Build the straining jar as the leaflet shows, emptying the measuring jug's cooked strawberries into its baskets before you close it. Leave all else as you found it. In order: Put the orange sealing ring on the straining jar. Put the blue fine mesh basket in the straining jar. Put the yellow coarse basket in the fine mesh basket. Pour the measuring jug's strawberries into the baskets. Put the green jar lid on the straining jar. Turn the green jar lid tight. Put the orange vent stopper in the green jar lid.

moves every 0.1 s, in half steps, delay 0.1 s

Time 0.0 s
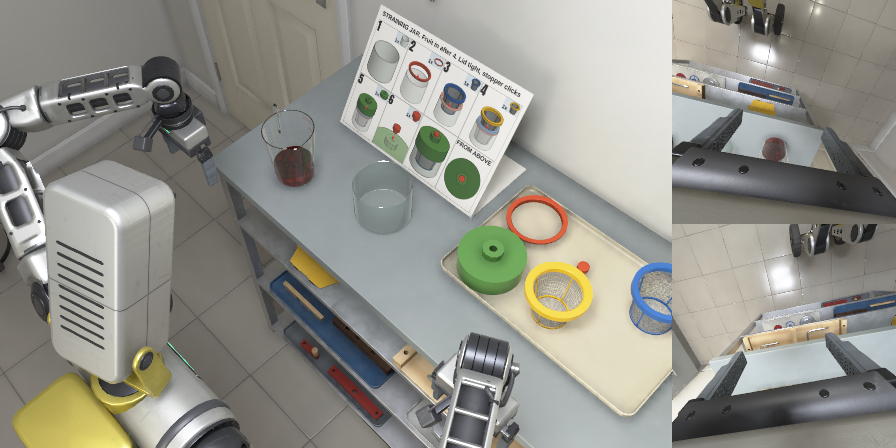C554 R528761339500600500431500572110e501701273 L411746463500600500430500572110e341696445

hold
B504500500
B515500500
B531500500
B545500499
B554500499
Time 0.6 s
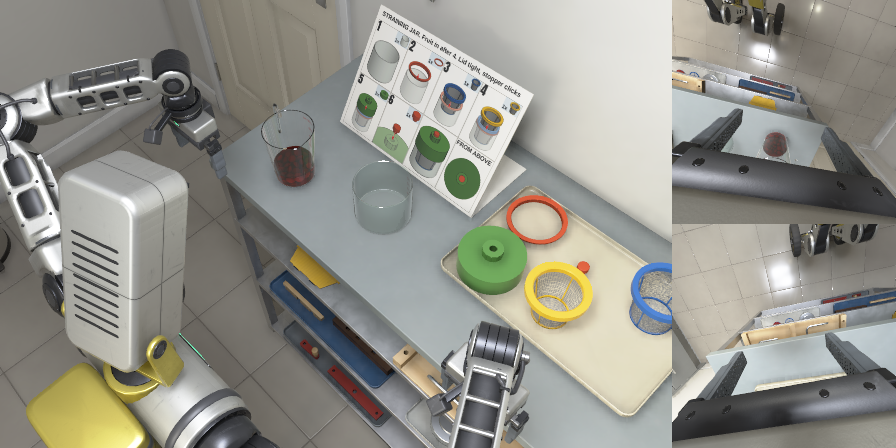C554 R534760345501600500431500572110e506701277 L417746468500600501430500572110e346696449

B558500499
B558500500
B554500499
B545500499
B532500500
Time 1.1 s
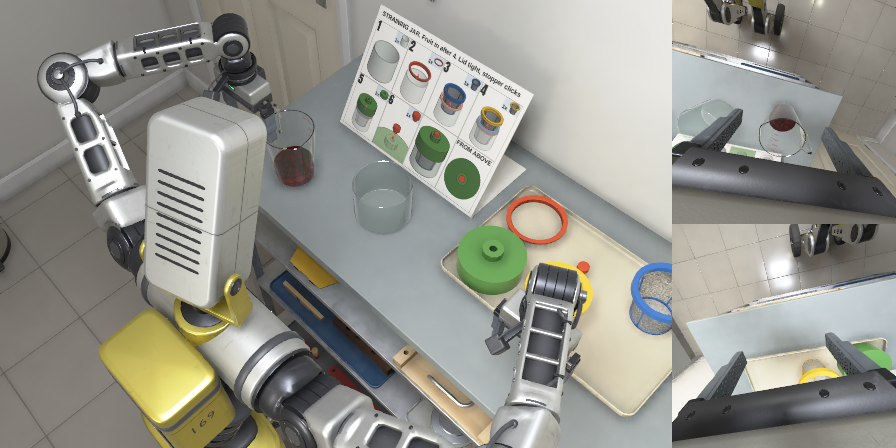C554 R556761366500600500431500573110e527701298 L439746490500600500431500572110e368696470

B517500500
B504500503
B499500513
B498500527
R500500504 B500500541
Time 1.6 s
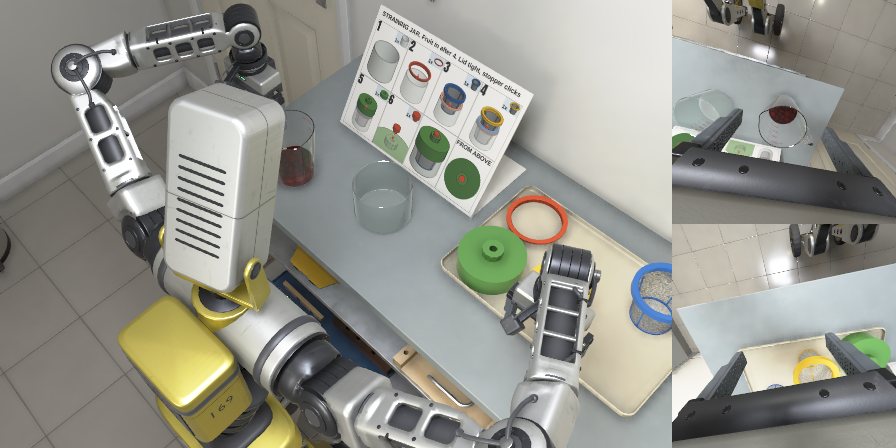C554 R561761373500600500429500571110e534701306 L440746494500600500429500570110e373696476

L498502502 B501500553
B501500563
L498500500 B500500570
R500500502 B500500573
B500500574
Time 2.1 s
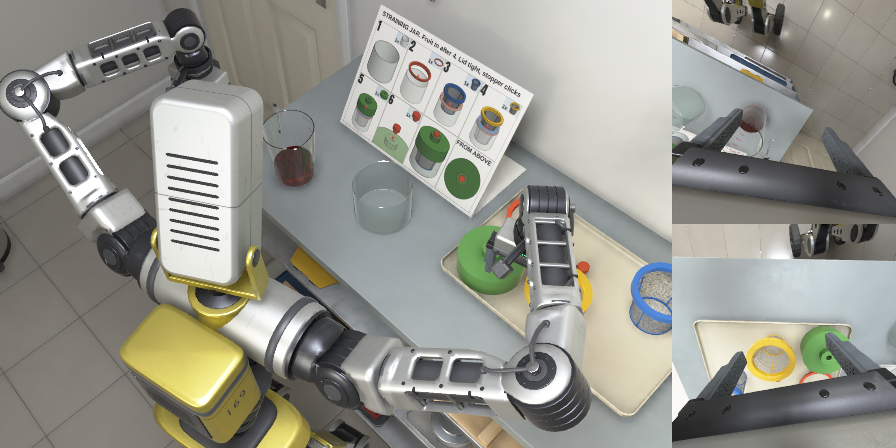C554 R557761402500600500415501553110e546701328 L413746493500600500415500553110e352697462

L500500500 B500500572
B500500567
B500500559
R500500498 B500500549
B500500536
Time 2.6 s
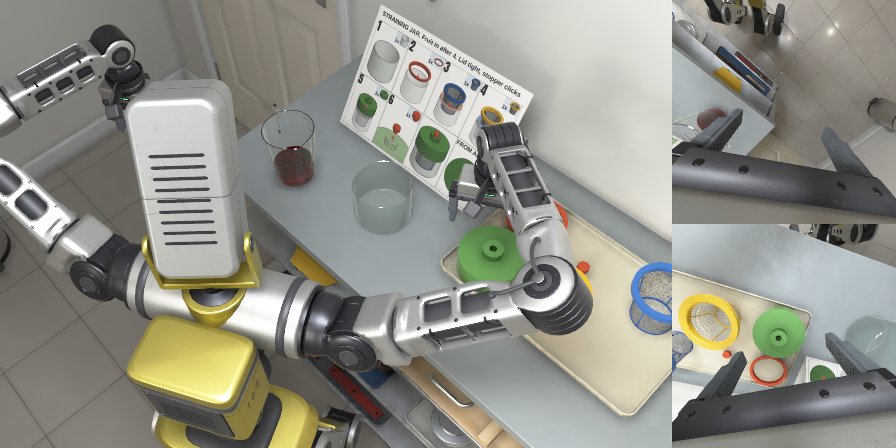C554 R546761432501600500405501531110e553701359 L383746485500600500405500530110e332697438

R502500498 L502500500 B500500522
R502500498
R502500498 L504500502
hold
L500500500
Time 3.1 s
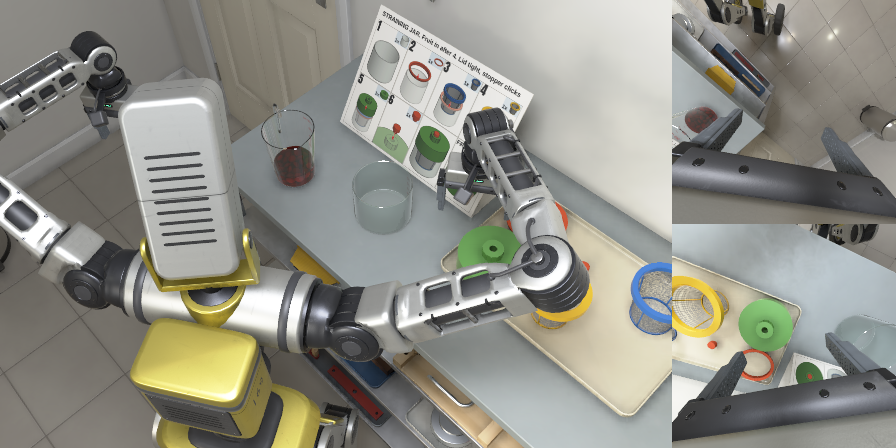C554 R543761438500600500403500526110e554701367 L378746482500600500403500525110e328696431

hold
hold
hold
R504502500500494500500
R510506503500488500493
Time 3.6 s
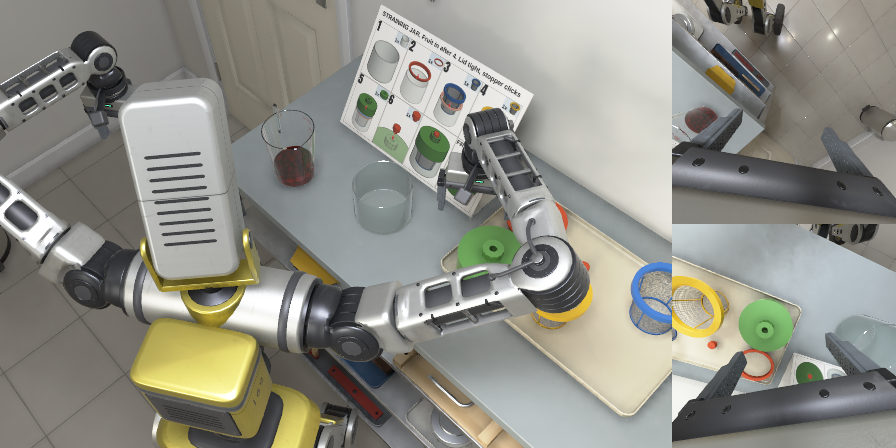C554 R543761438501600500403501524110e554701367 L378746482500600500403500525110e328696431

R516508505500482500500
R522510505500478500494
R524514506500472500500
R526516506500468500494
R528516508500468500500
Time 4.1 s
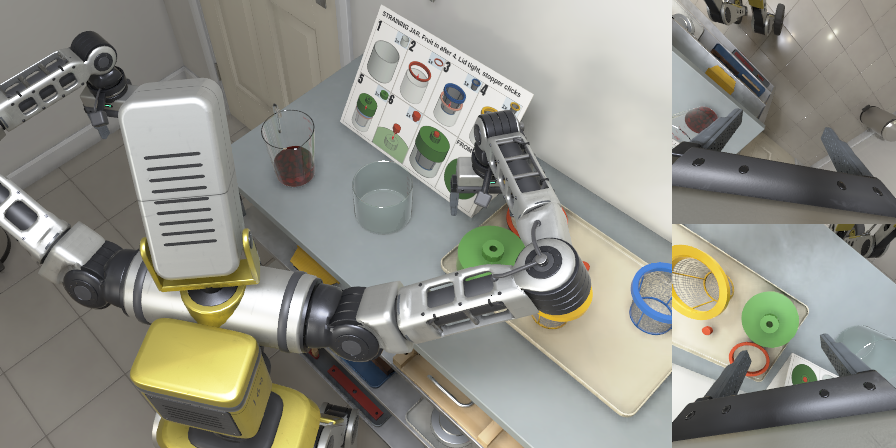C554 R548764439500600500400500505091e555704368 L378746482500600500403500525110e328696431

R528516508500468500494
R528516506500468500500
R530516506500468500494
R530516508500468498500
R529516510500468498494
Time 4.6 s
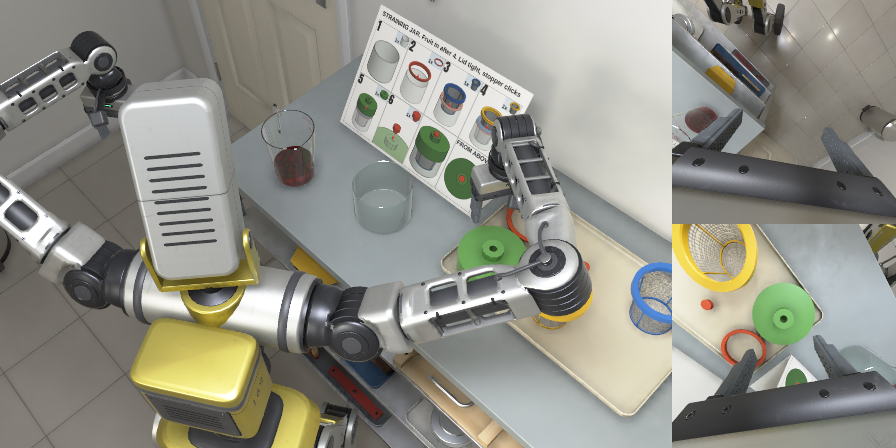C554 R556768441500600500403500475079e557707370 L378746482500600500403500525110e328696431

R529516510500466500500
R528516508500466500494
R528516508502468500500
R528518508502468500494
R528518506500468500500
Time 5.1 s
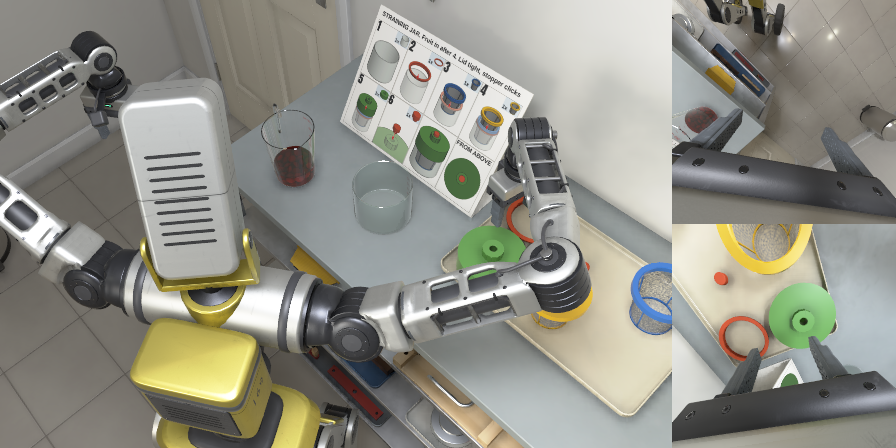C554 R564772443500600501416500446061e558709372 L378746482500600500403500525110e328696431

R526516506500468500494
R526514508500468500500
R526516508500468498494
R526516508500466498500
R528518506500466500494
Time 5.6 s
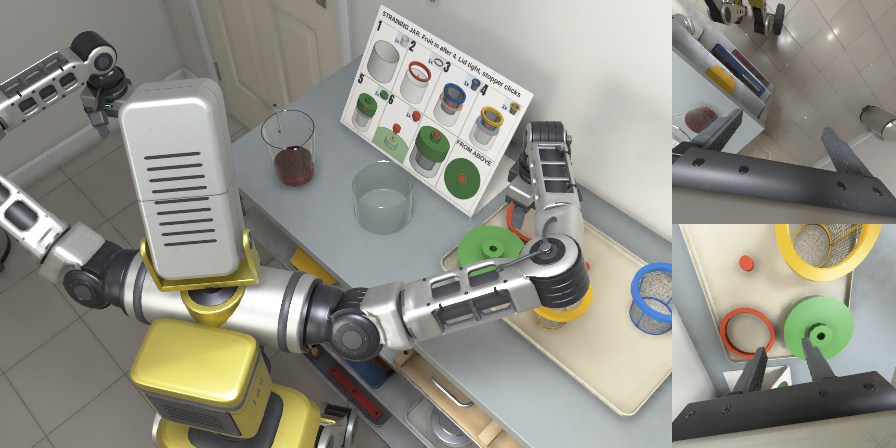C554 R571777445500600500436500423049e558711375 L378746482500600500403500525110e328696431

R530518506500468500500
R530518506500468500494
R528518506500468500500
R526522506500470500496
R520536505502472498500
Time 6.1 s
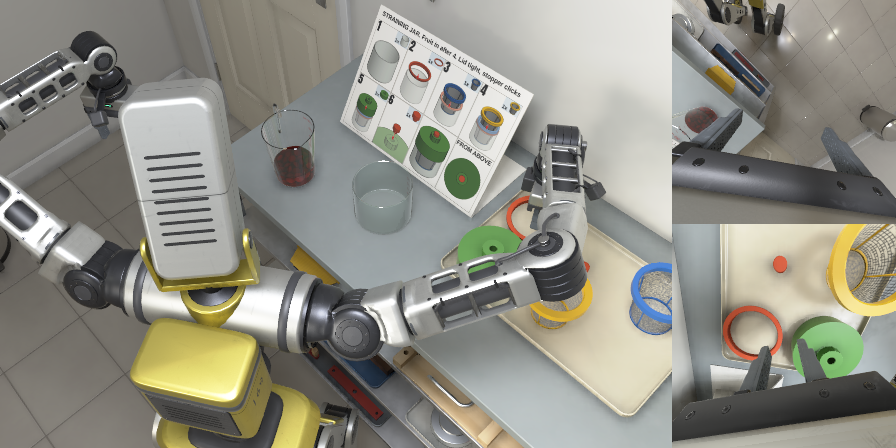C554 R578782447500600500462500408033e559714379 L378746482500600500403500525110e328696431

R516550505502476498500
R512558505500482500500
R508560507500488500497
R504550506500492500500
R502536502500494500500
